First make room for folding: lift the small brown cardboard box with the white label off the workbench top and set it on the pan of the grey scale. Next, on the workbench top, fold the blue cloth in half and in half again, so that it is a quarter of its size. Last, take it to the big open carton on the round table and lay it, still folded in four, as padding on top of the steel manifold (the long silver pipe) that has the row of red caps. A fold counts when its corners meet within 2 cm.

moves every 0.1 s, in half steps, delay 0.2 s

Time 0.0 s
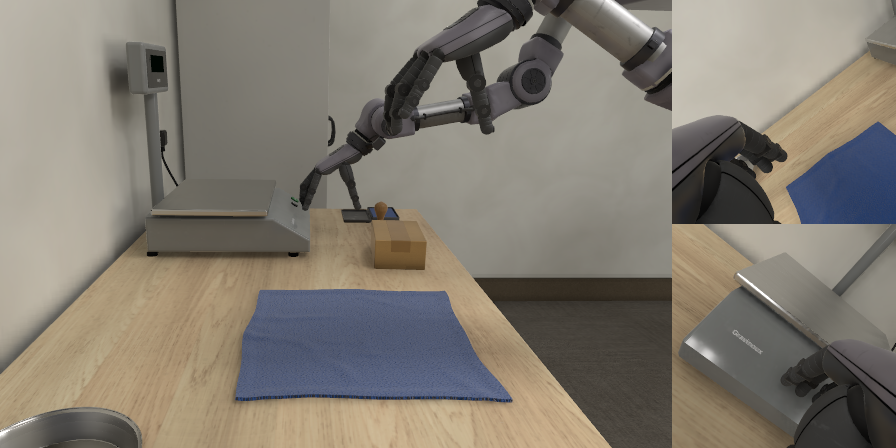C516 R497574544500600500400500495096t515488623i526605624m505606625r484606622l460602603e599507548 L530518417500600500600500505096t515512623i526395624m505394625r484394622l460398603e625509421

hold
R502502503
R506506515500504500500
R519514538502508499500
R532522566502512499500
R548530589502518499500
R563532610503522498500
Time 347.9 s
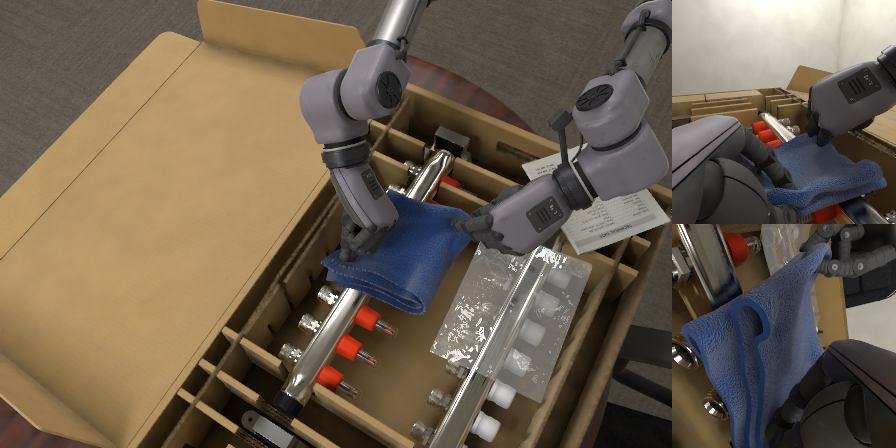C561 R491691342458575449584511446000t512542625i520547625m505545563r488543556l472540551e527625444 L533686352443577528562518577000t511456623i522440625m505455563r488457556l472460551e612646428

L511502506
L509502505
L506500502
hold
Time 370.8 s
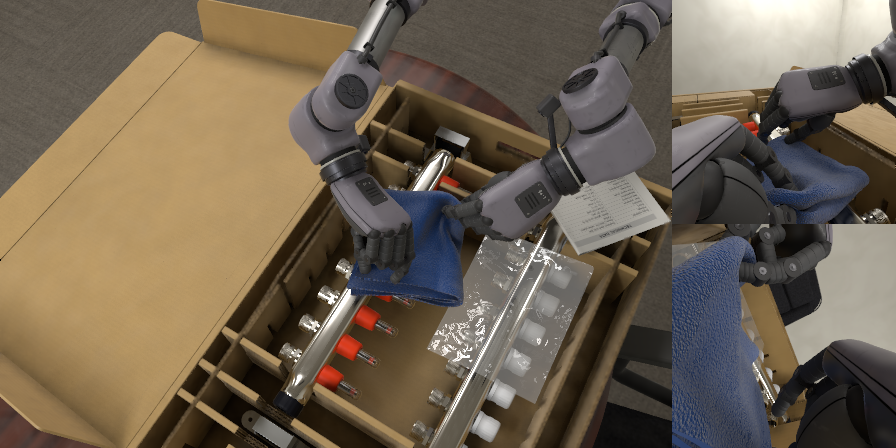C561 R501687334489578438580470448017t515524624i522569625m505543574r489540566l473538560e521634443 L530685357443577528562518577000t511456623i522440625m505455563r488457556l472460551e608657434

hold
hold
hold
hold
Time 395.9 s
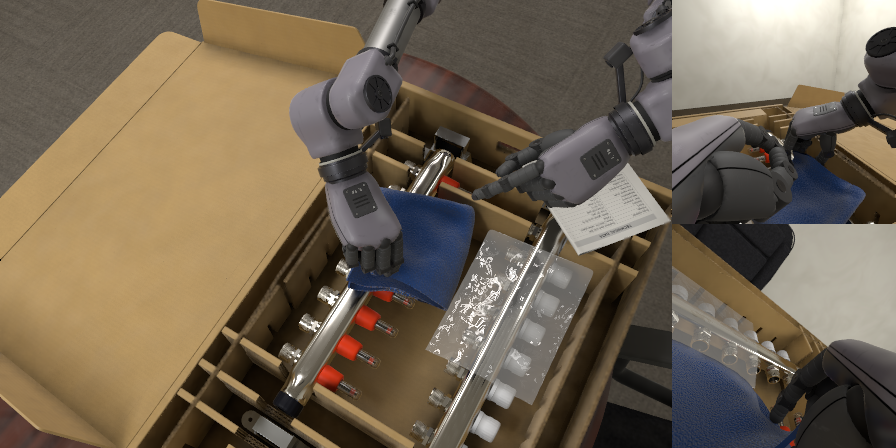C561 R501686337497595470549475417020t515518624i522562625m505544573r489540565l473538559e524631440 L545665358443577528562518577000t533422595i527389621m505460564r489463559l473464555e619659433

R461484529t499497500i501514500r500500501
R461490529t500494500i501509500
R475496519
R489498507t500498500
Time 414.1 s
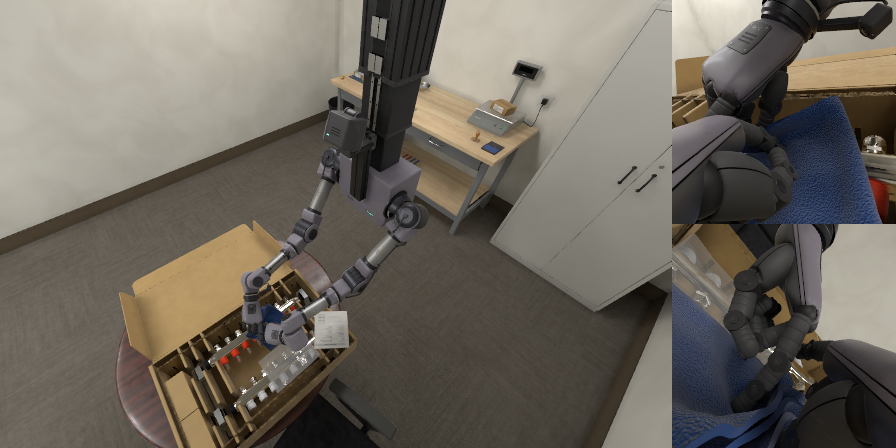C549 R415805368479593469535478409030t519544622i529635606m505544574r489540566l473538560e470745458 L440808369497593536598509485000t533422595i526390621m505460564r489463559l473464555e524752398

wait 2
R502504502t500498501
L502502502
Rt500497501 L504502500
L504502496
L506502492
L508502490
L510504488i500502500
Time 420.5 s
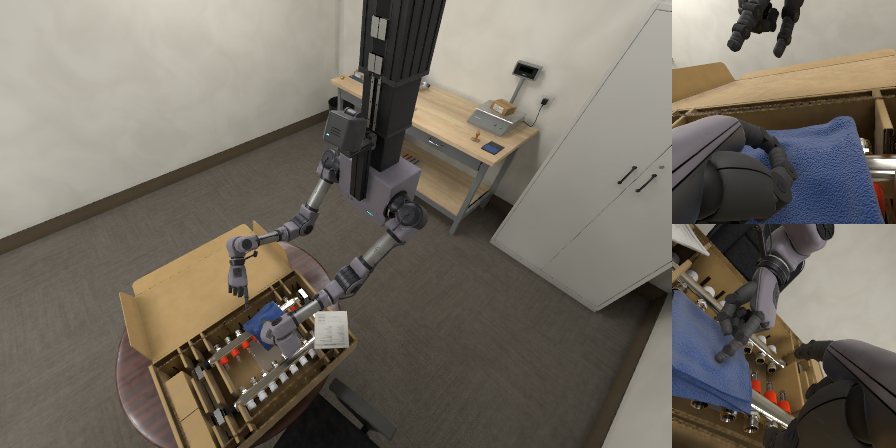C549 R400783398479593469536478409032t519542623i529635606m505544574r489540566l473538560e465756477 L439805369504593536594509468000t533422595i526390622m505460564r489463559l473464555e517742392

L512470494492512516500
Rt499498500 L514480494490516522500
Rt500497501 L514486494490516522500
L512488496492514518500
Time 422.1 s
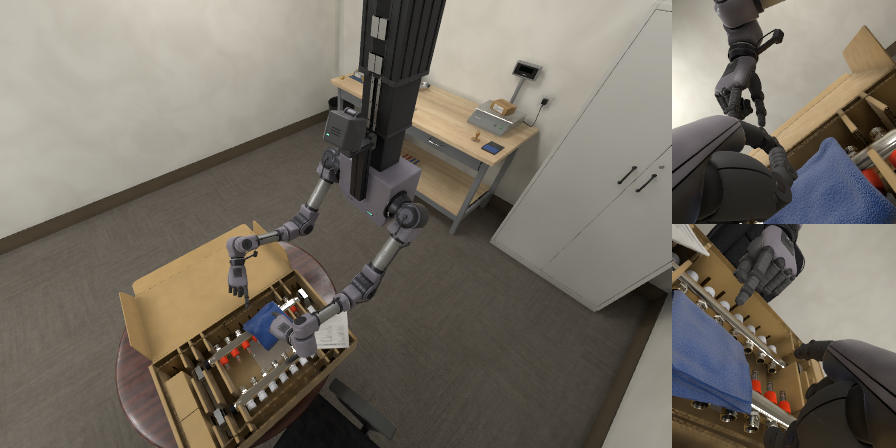C549 R400783398479593469536478409031t519543623i529635606m505544574r489540566l473538560e465756477 L446791364467593519566537435000t533422595i526390622m505460564r489463559l473464555e533756393

hold
Rt500498500
Lt499502502
Rt500498500 Lt498516516i500501501m500499501r500500501
Lt494543529i500503502m500498505r500499503l500500501
Lt488568528i499504503m500498507r500499504l500499502
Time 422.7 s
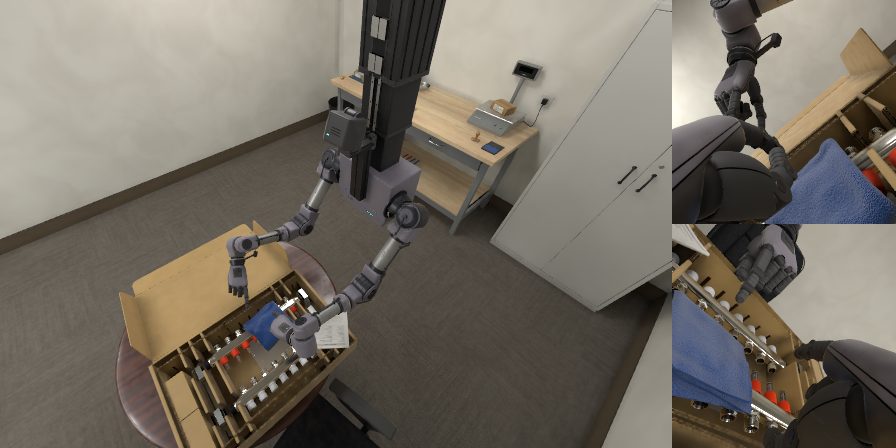C549 R400783398479593469536478409033t519541623i529635606m505544574r489540566l473538560e465756477 L446790364466592519565537434000t533422595i526390622m505460564r489463559l473464555e533756392

Lt485572514i500504502m500499506r500498506l500499504
Lt488552500m500498505
Lt493527496m500498504l500499503
Lr500499501
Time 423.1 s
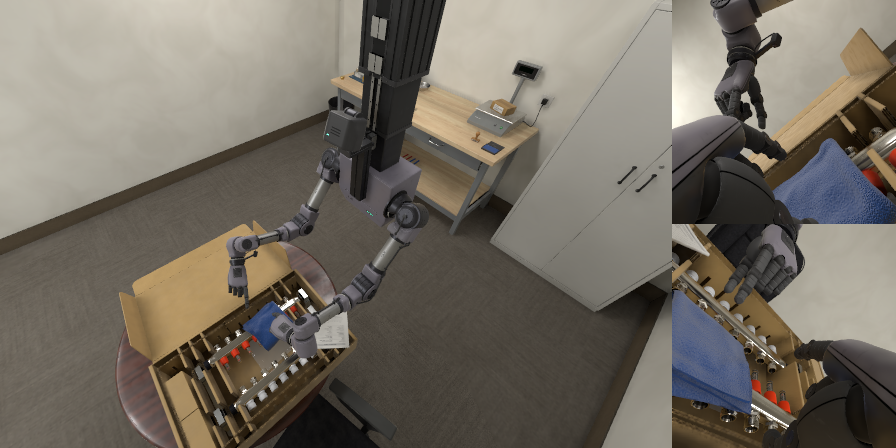C549 R400783398479593469536478409034t519540623i529635606m505544574r489540566l473538560e465756477 L446790364466592519565537434044t522485627i526394624m505458571r489462563l473463557e533756392

hold
hold
L500502500t499498501i499507502
L500504500500500502500t500494501i499511501
L500506502t500491501i499513501
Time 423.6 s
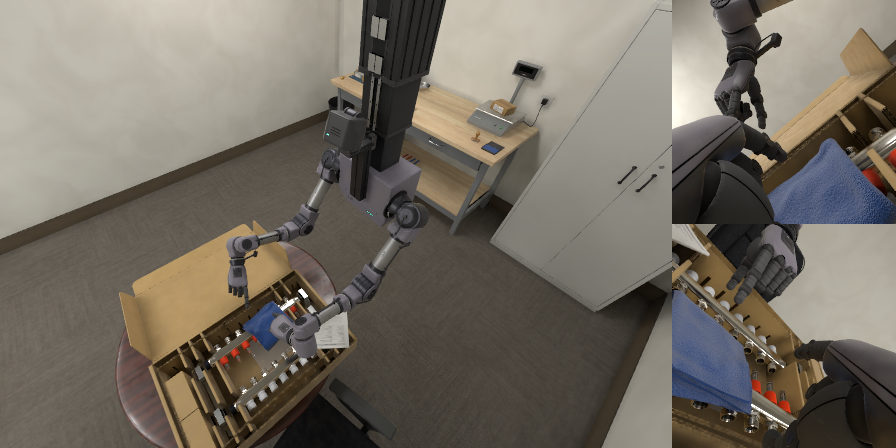C549 R400783398479593469536478409034t519540623i529635606m505544574r489540566l473538560e465756477 L446790364466592519565537434071t515512623i526395624m505456574r489460566l473462560e533756392

L500508502t500489501i499511500
L500508500502498500500t500489501i499510500
L500508500t500493499i499510500
L500510500500498502500t500496499i499510500
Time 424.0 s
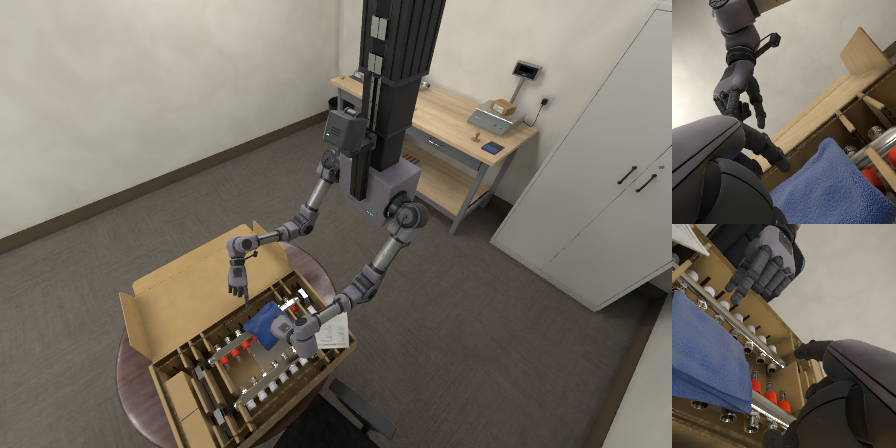C549 R400783398479593469536478409034t519540623i529635606m505544574r489540566l473538560e465756477 L446791364466592519565538434056t515503625i525409626m505456574r489460566l473462560e534756393

L498512502500498502500t500495499i500505500
L498514502502498502500t500492500i500505500
L498514502502498502500t500490500i500504500
L500514502502498502500t500499500i500501500
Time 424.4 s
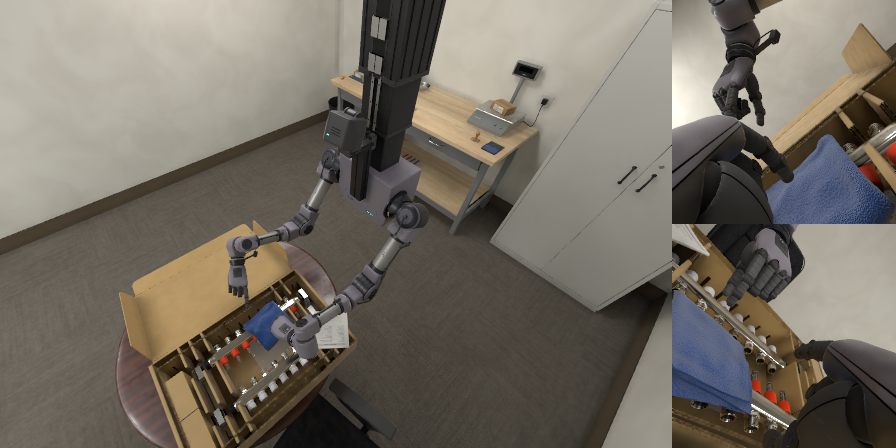C549 R400783398479593469536478409034t519540623i529635606m505544574r489540566l473538560e465756477 L446793364465592519566539435041t515495625i523421626m505456574r489460566l473462560e534756393

L500516502502498502500t500498500i500506499m500500499r500500499l500500499
L500516502502498502500t500502500i500501500m500500499r500500501l500500499
L498514502500496502500t500497500m500501500r500500501l500501500
L498512502t500496500m500500501r500500501l500500501
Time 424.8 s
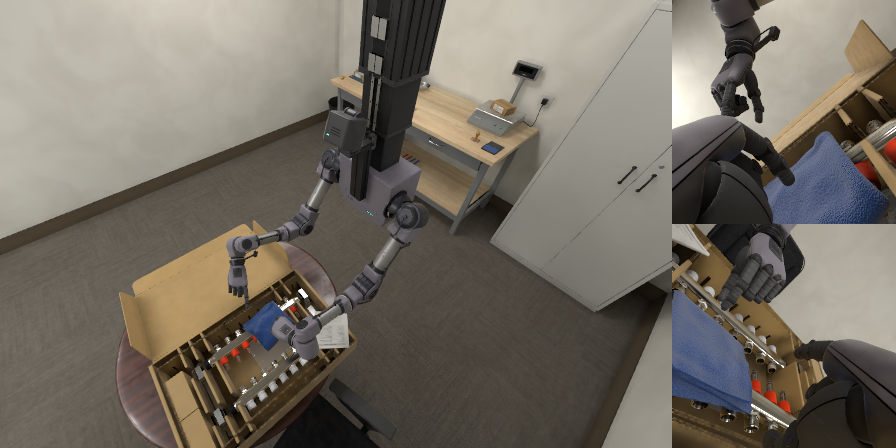C549 R400783398479593469536478409034t519540623i529635606m505544574r489540566l473538560e465756477 L446796365463591520566541437033t515489625i523424626m505456574r489460566l473462559e535757393

L500512502502498502500t500495500
L500510500t500498500i500502500
L500510500t500498500i500500499
L498514502i500499500
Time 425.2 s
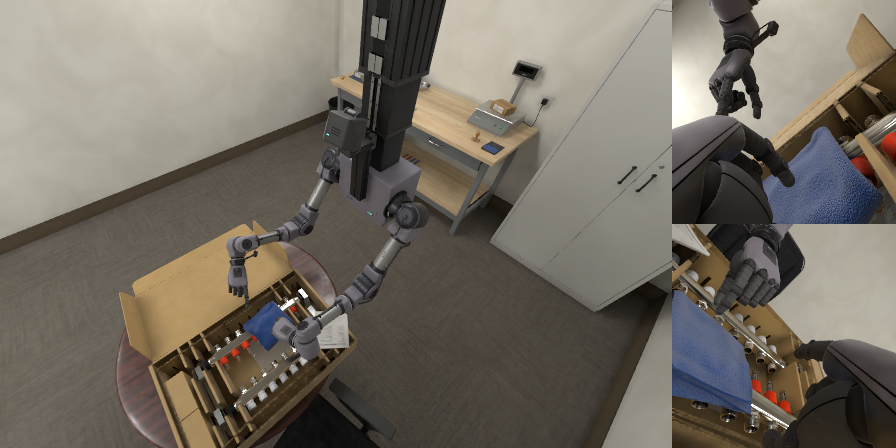C549 R400783398479593469536478409034t519540623i529635606m505544574r489540566l473538560e465756477 L445799365462590520567542438029t515485625i523425626m505457575r489460566l473463560e535757394

L498522502
L498524502
L500524500
L500520500
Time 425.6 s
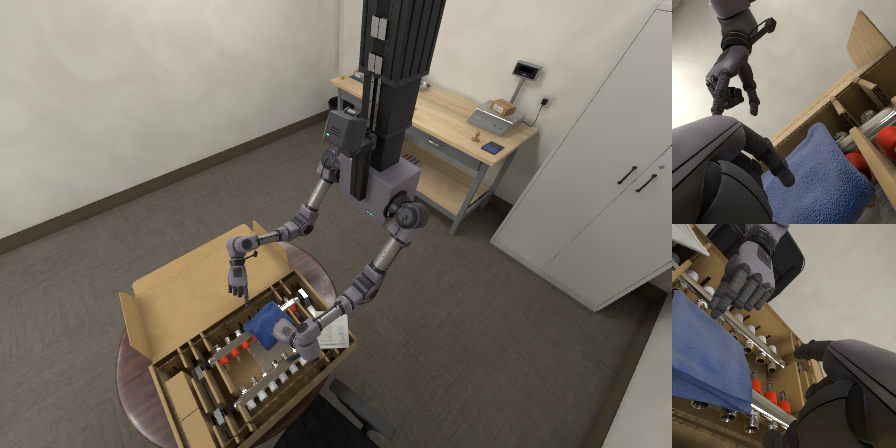C549 R400783398479593469536478409034t519540623i529635606m505544574r489540566l473538560e465756477 L445802365461590520567542439028t515483625i523424626m505456575r489460566l473462560e535757393

L500516500
L500508500
hold
hold
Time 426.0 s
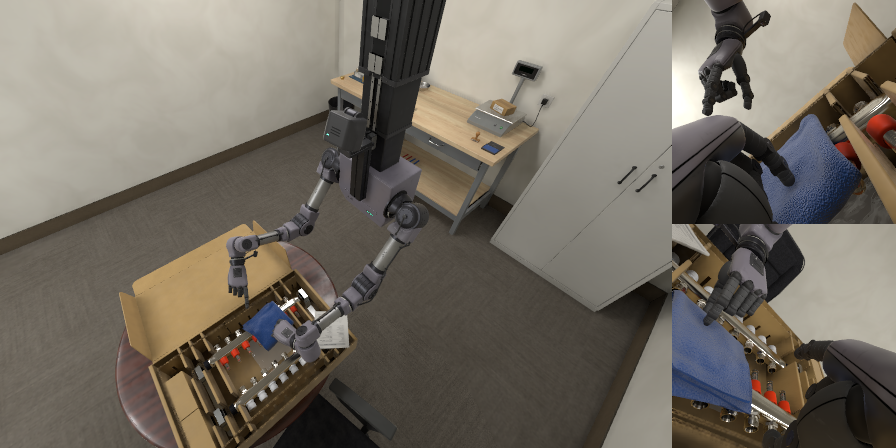C549 R400783398479593469536478409034t519540623i529635606m505544574r489540566l473538560e465756477 L445806365461590520567543439028t515483625i523424626m505456575r489460566l473462560e534756393

hold
L500502500
L500506500
L500510498
L500510498500498500500
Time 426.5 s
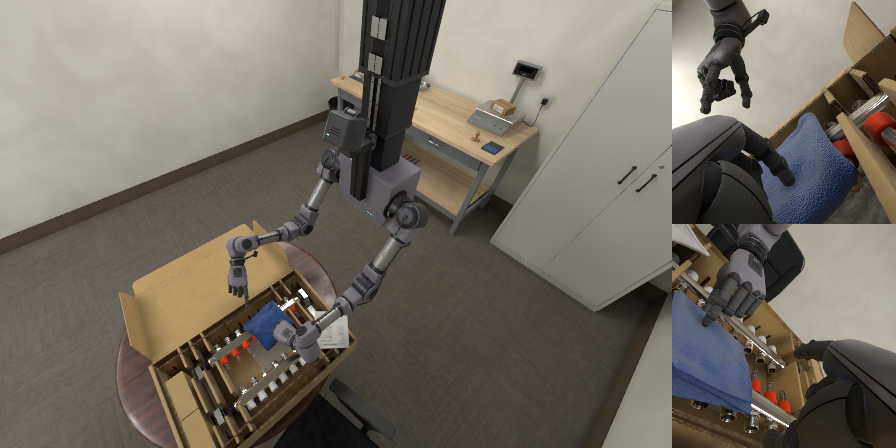C549 R400783398479593469536478409034t519540623i529635606m505544574r489540566l473538560e465756477 L445807365461590520567542439028t515483625i523424626m505456575r489460566l473462560e534756393

L500508498i500501500
L500508500
L500508500
L500508500
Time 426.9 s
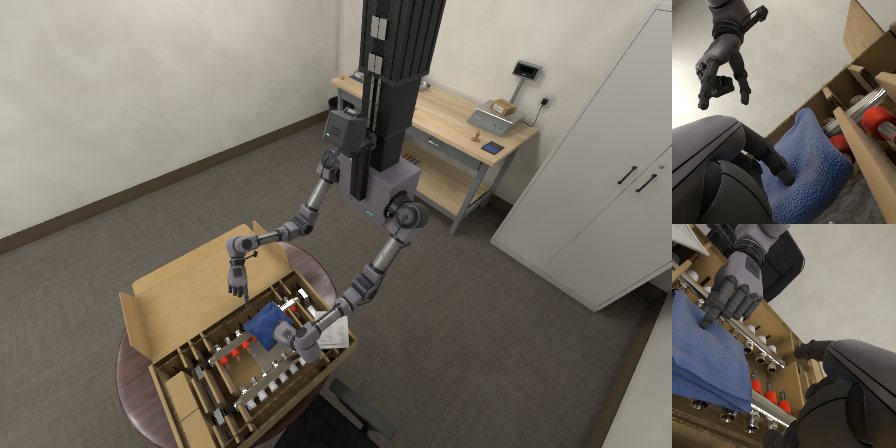C549 R400783398479593469536478409034t519540623i529635606m505544574r489540566l473538560e465756477 L445809365461590520567543439028t515483625i523424626m505456575r489460566l473462560e534756392

L500508500
L500510502
L498510502
hold
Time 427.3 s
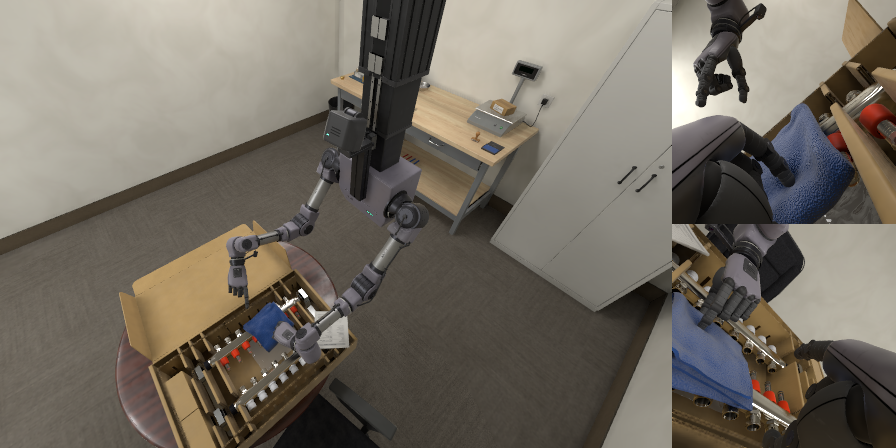C549 R400783398479593469536478409034t519540623i529635606m505544574r489540566l473538560e465756477 L445810365461590520567543439027t515483625i523425626m505456575r489460566l473462560e534756392

Li500499500
Li500498500
Li500497500
hold
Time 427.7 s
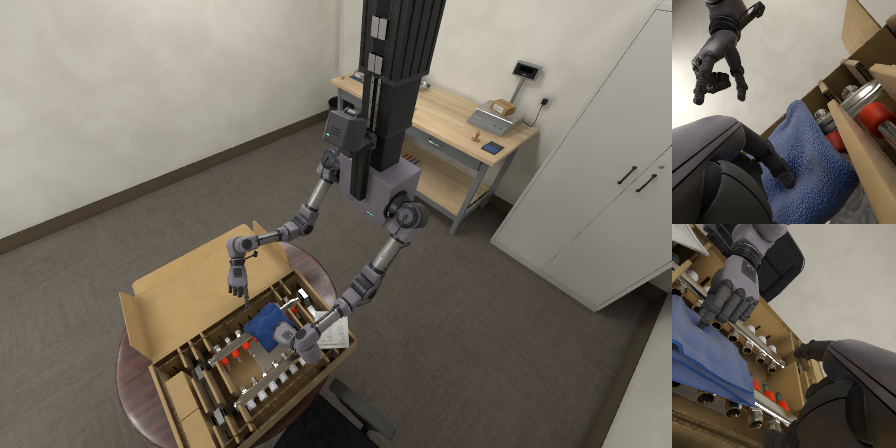C549 R400783398479593469536478409034t519540623i529635606m505544574r489540566l473538560e465756477 L445811365461590520567543439026t515483625i523427625m505456575r489460566l473462560e533755392

Lt500503500i501493500
L500502502t499506500i501488500
L500500504i501487500
L500500506502500500500t500504500i501488500
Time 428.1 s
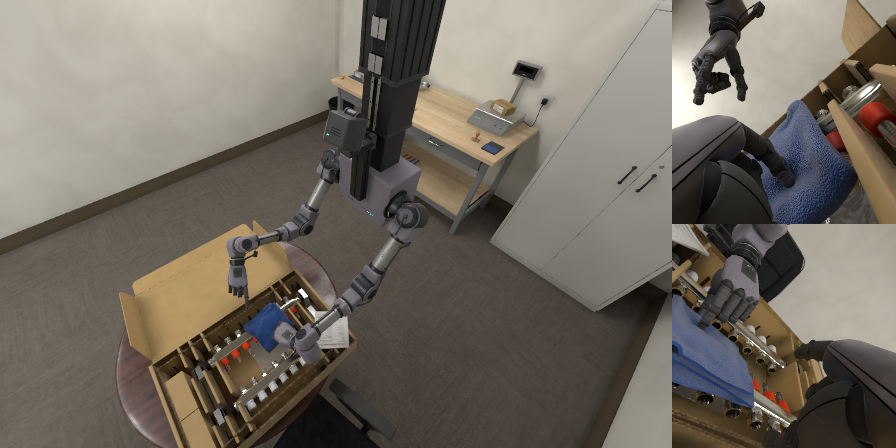C549 R400783398479593469536478409034t519540623i529635606m505544574r489540566l473538560e465756477 L445811365461590520567543439029t515484625i523425625m505456575r489460566l473462560e533755392

L498500508
L496500508
L494500510500502500500
L492500512500502502500
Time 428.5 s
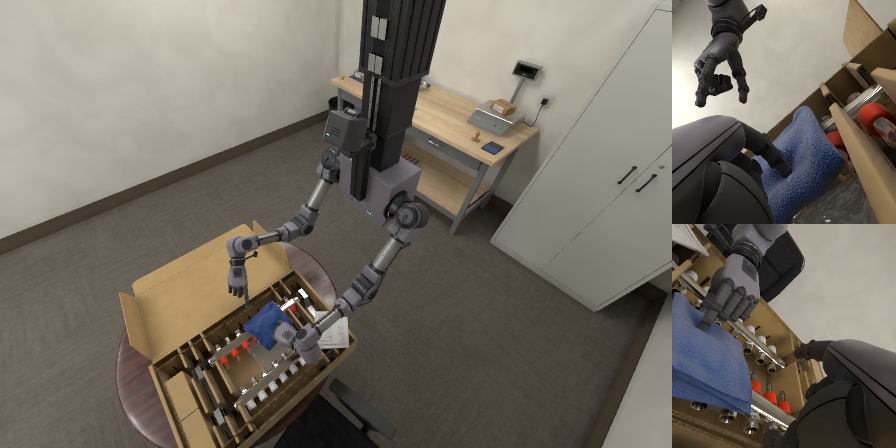C549 R400783398479593469536477409034t519540623i529635606m505544574r489540566l473538560e465756477 L445810365461590521567543440039t515489625i524414625m505456575r489460566l473462560e534756392

L490500512i500499501
L492500512i500500501
L494500510502500500500i500502501
L494502506i500502500
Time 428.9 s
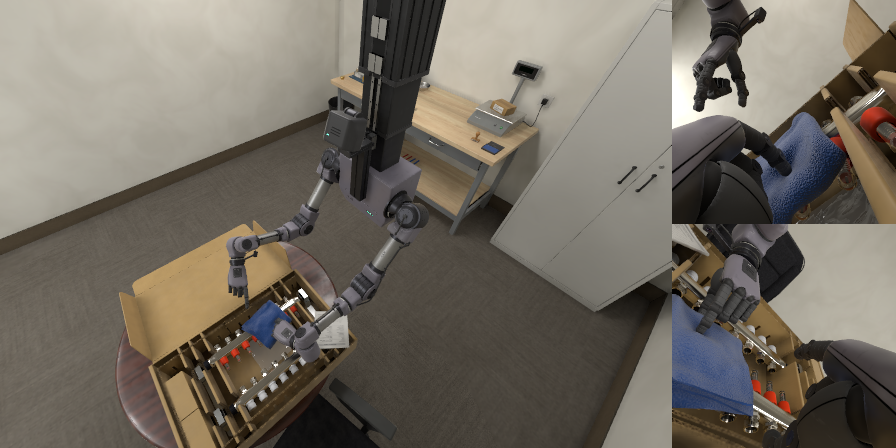C549 R400783398479593469536478409034t519540623i529635606m505544574r489540566l473538560e465756477 L444810367460589522566544439040t515490625i524413625m505456575r489460566l473462560e533756393

L496502504i500503500
Li500503500
L500504502i500503500
Li500503500
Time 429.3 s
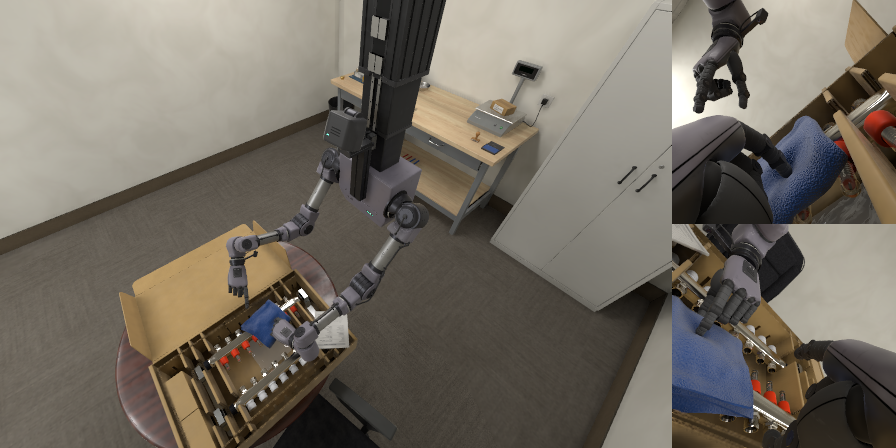C549 R400782398479593469536478409034t519540623i529635606m505544574r489540566l473538560e465756477 L443809368460589523566545440039t515490625i524415626m505456575r489460566l473462560e532756393

Li500503500
Li500504500
hold
Lt500498500i500505500
Li500505500
Lt500498500i500505500
Lt500498500i500505500
Lt500497500i500505500
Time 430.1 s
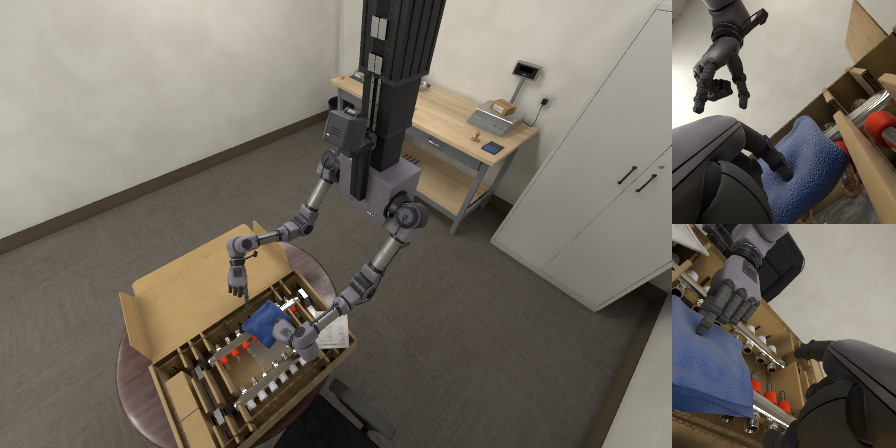C549 R400783398479593469536478409034t519540623i529635606m505544574r489540566l473538560e465756477 L443809368459589523565545440035t515488625i524419625m505456575r489460566l473462560e532756393

Li500505500
Lt500497499i500505500
Lt500496500i500504501
Lt500496500i500504500
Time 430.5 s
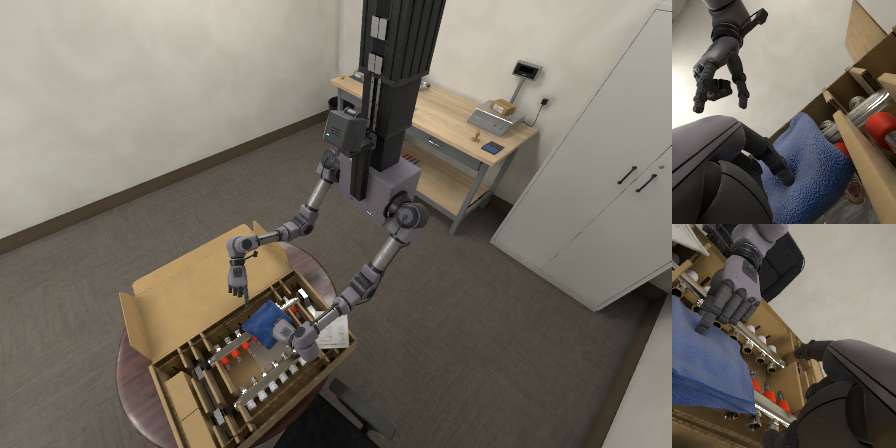C549 R400783398479593469536478409034t519540623i529635606m505544574r489540566l473538560e465756477 L443809368460589523566545440030t515485625i523425625m505456575r489460566l473462560e533756393

Lt500496500i500505500
Lt500496500i500506500
Lt500496500
Lt500496500i500505500
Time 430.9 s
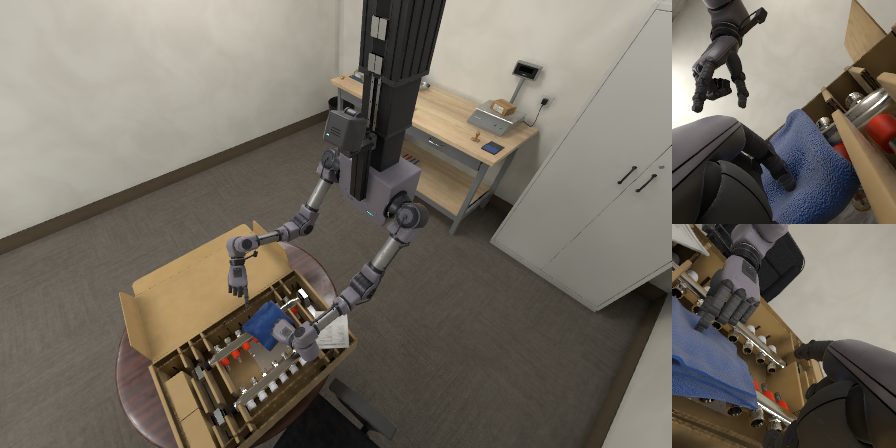C549 R400783398479593469536478409034t519540623i529635606m505544574r489540566l473538560e465756477 L443810368460589522566545440022t515481624i522430625m505456575r489460566l473462560e532756393

Lt500495500i500505500
Lt500495500i500505500
Lt500495500i500505500
Lt500495500i500505500
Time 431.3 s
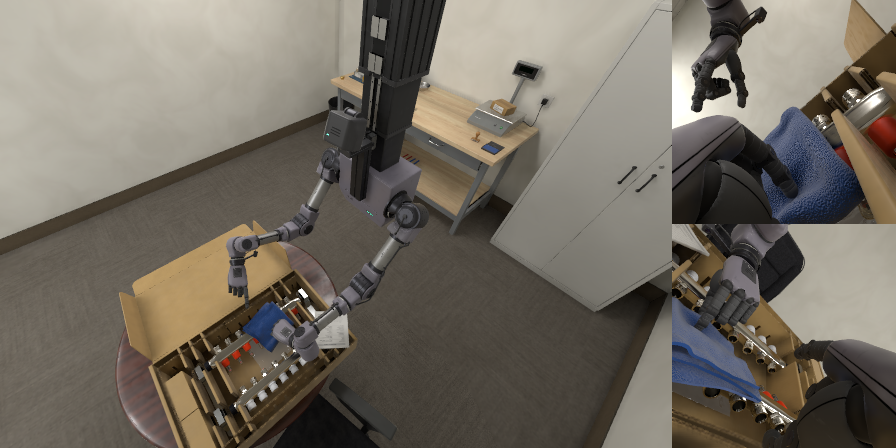C549 R400783398479593469536478409034t519540623i529635606m505544574r489540566l473538560e465756477 L443810368460589522566545440014t515476624i522437626m505456575r489460566l473462560e532756393

Lt500495500i500505500
Lt500495500i500506500
Lt500495500i500506500
Lt500494500i500507500
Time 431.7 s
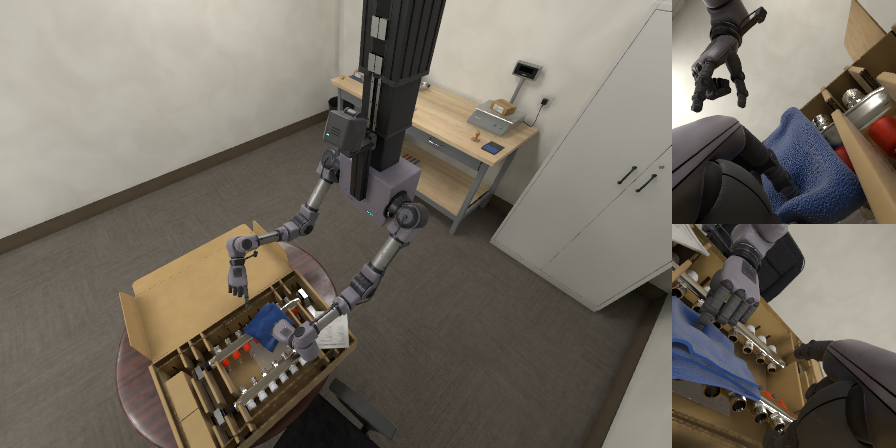C549 R400783398479593469536478409034t519540623i529635606m505544574r489540566l473538560e465756477 L443810368460589522566545440006t515471625i521442626m505456575r489460566l473462560e532756393

Lt500494500i499507499
Lt500492499i499508498
Lt500491499i499508498
Lt500491497i499508497m500500499r500500499l500500499
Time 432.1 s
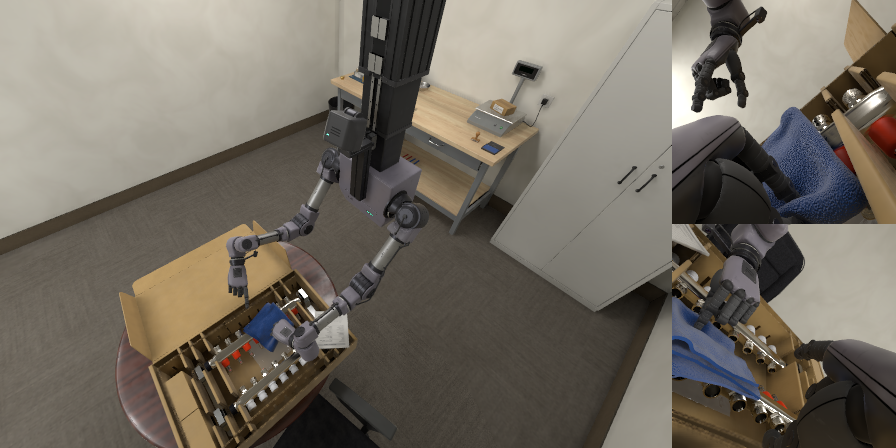C549 R400783398479593469536478409034t519540623i529635606m505544574r489540566l473538560e465756477 L443810368460589522566545440002t515468626i521446627m505456575r489460566l473462560e532756393

Lt501486496i499512496m500500497r500500497l500500498
Lt502483494i499517493l500500497
Lm500500497r500500497
Li499516494m500500497r500500497l500500498
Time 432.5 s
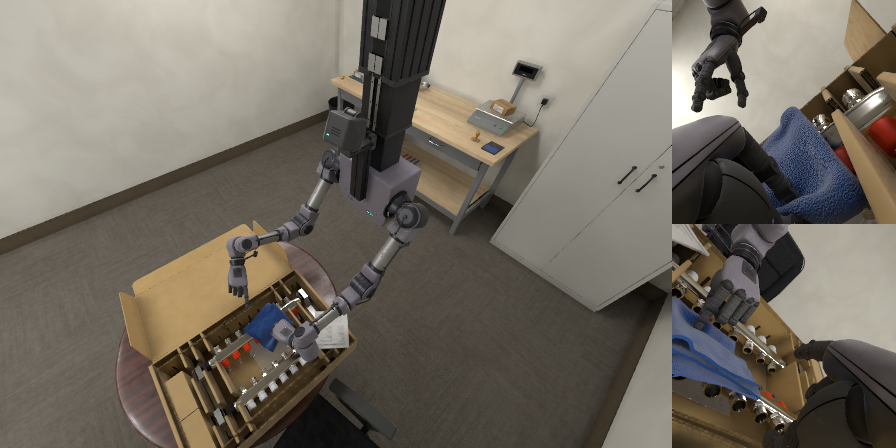C549 R400783398479593469536478409034t519540623i529635606m505544574r489540566l473538560e465756477 L443810368460589522566545440000t515467625i521447626m505456573r489460564l473462559e532756393

Lm500500497r500500497l500500498
Lm500500497r500500497l500500498
Lm500500497r500500497l500500498
Lm500500497l500500498
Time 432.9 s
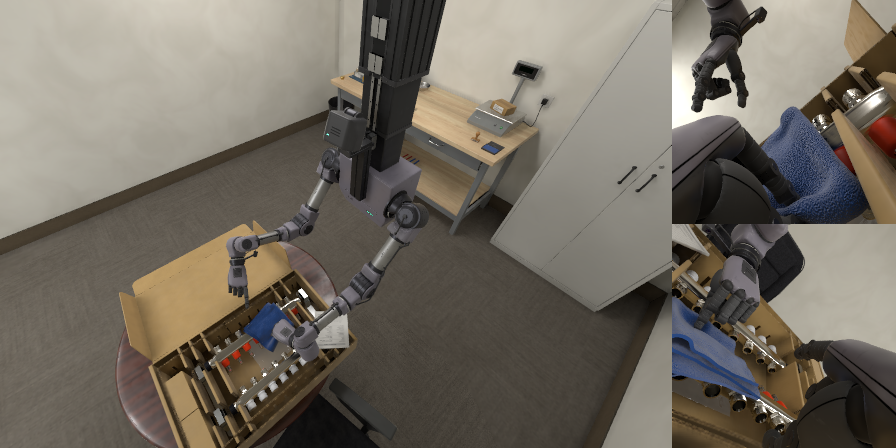C549 R400783398479593469536478409034t519540623i529635606m505544574r489540566l473538560e465756477 L443810368460589522566545440000t515468625i521448626m505456569r489460561l473462556e532756393

Lm500500497r500499497l500499498
Lm500500497l500499498
L500498500m500500497l500499498
Lm500499498r500499499
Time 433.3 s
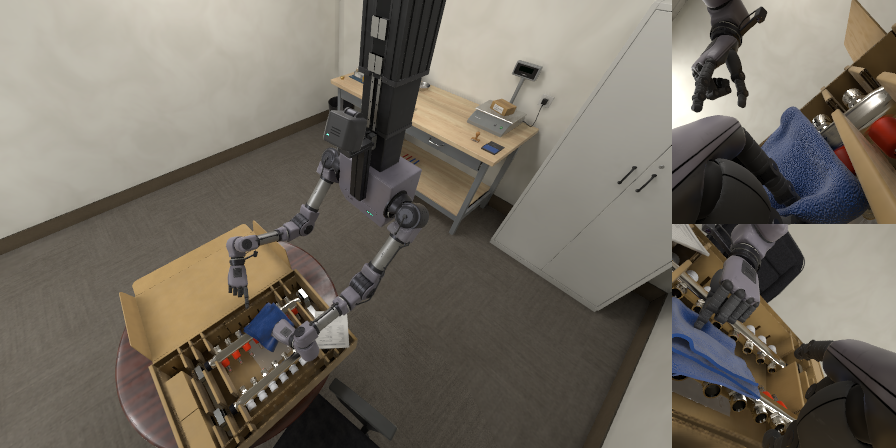C549 R400783398479593469536478409034t519540623i529635606m505544574r489540566l473538560e465756477 L443810368460589522566545440000t515468625i521449626m505456565r488459557l473462553e532756393

L500498500r500498499l500499499
L500498500
L500496500l500499499
L502496500
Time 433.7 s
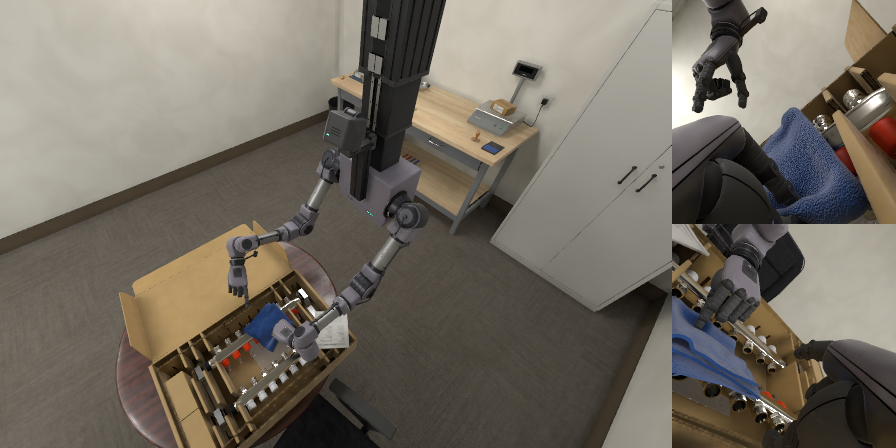C549 R400783398479593469536478409034t519540623i529635606m505544574r489540566l473538560e465756477 L443809368460589522566545440001t515468625i521449626m505455563r488458556l472461551e532756393

L502496498
L502496498
hold
L500496500
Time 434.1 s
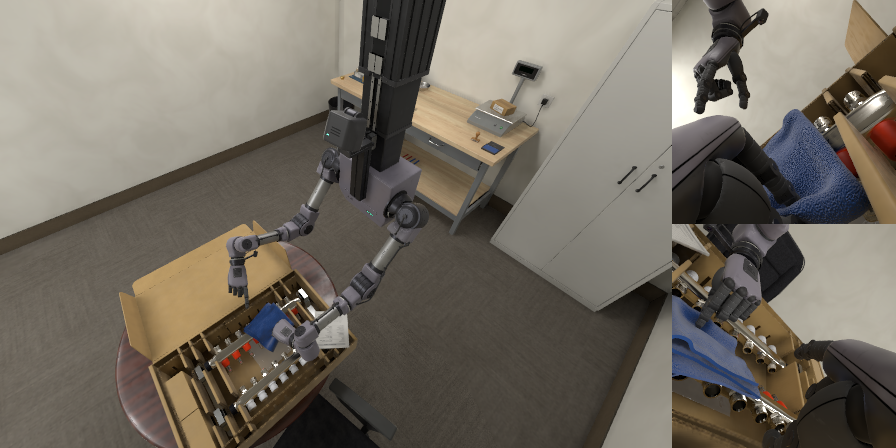C549 R400783398479593469536478409034t519540623i529635606m505544574r489540566l473538560e465756477 L443809368460589522566545440001t515468625i521449626m505455563r488457556l472460551e533756393

hold
L500498500
L500498500
hold
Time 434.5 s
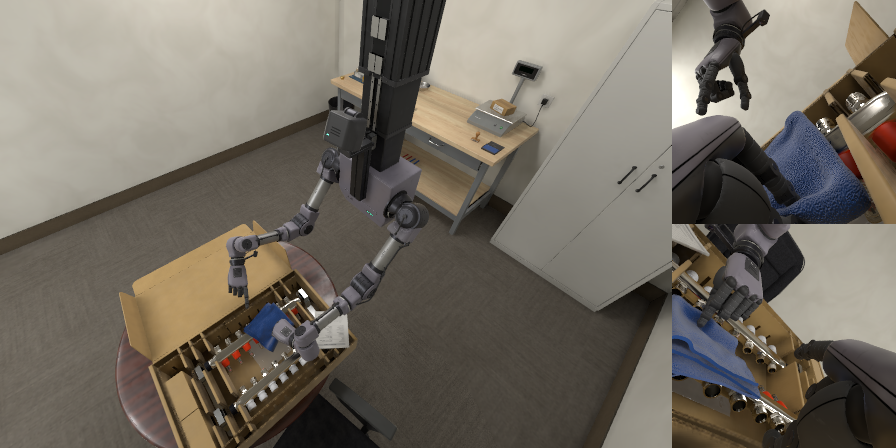C549 R400783398479593469536478409034t519540623i529635606m505544574r489540566l473538560e465756477 L443808368460589522566545440001t515468625i521449626m505455563r488457556l472460551e533756393

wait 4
Rt501501500
Rt520508497i500502498m500500512r500499504
Rt539525486i501505495m500520541r500504526l500500511
Rt542540471i501507492m500570548r498539552l497516536
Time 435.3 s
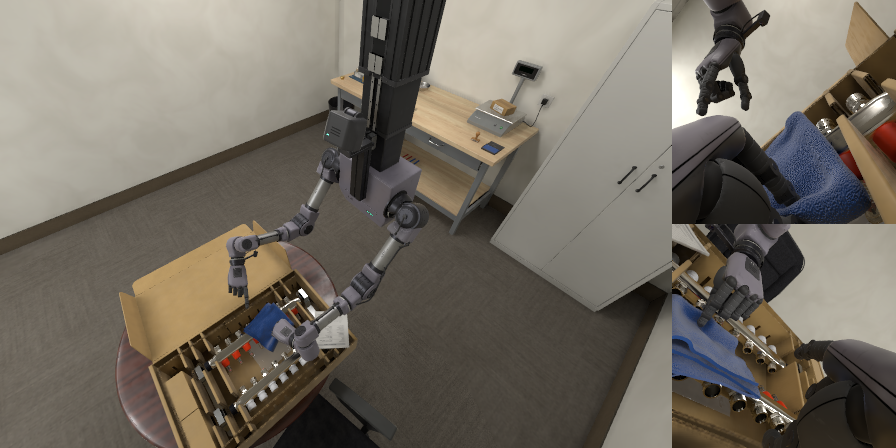C549 R400783398479593469536478409033t520541623i529635606m505543574r489540566l473538560e465756477 L443808368460589522566545440001t515468625i521449626m505455563r488457556l472460551e533756393

Rt523549461i501505494m500603518r492592536l489557541
Rt499542464i501504495m500584490r491596506l483582514
Rm500541480r494563482l486567490
Rt491510492i500501500m500509492
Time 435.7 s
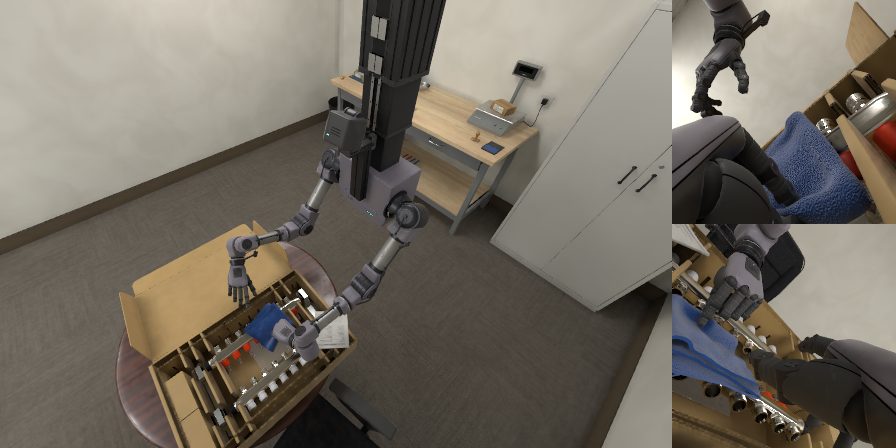C549 R400783398479593469536478409033t568586589i530641599m505627622r484602621l467571604e465756477 L443808368460589522566545440001t515468625i521449626m505455563r488457556l472460551e533756393

Rt498498504i499494506m500486509r500498501l499507493
Rt495490512i498484515m500430517r504462518l503485510
Rt488484516i497473520m500397483r508413504l512442514
Rt478480514m500415448r508406459l517419484
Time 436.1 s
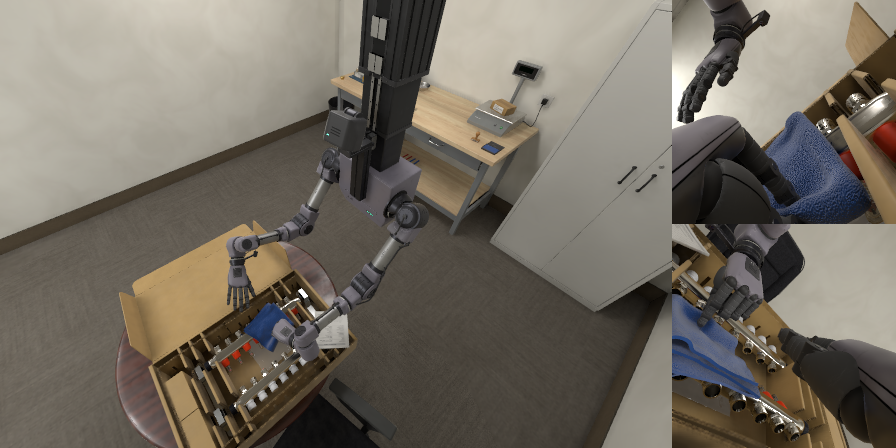C549 R400783398479593469536478409023t558601578i530639601m505638614r481636605l456620588e465756477 L443808368460589522566545440001t515468625i521449626m505455563r488457556l472460551e533756393

Rt480485509m500461445r504439442l512437455
Rt488491504i499492504l505474456
Rt496496502i499494503l500497478
Rt498498501m500501494r500501494l500500493
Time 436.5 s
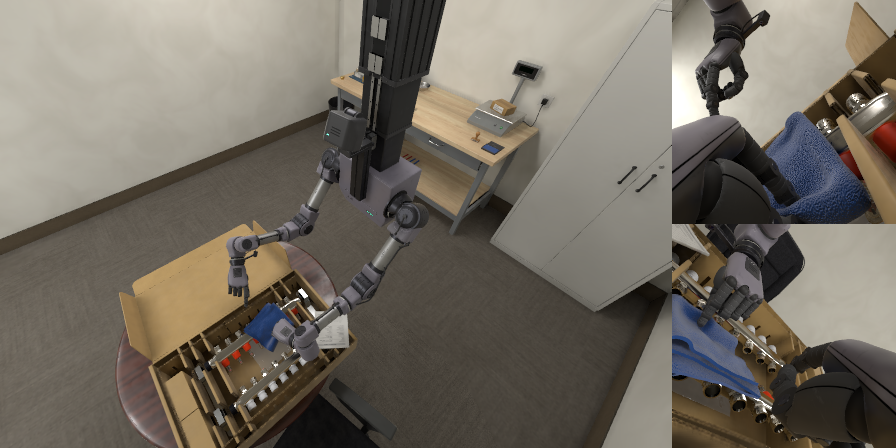C549 R400783398479593469536478409000t536581594i527615619m505539571r489536569l473536567e465756477 L443808368460589522566545440001t515468625i521449626m505455563r488457556l472460551e533756393

R500500496502502500500t499500500r500501496l500500497
R500500490504510498500t499500500m500501497r500501497
R500500480508520494500t500500499
R500506472510528490500 L500498500
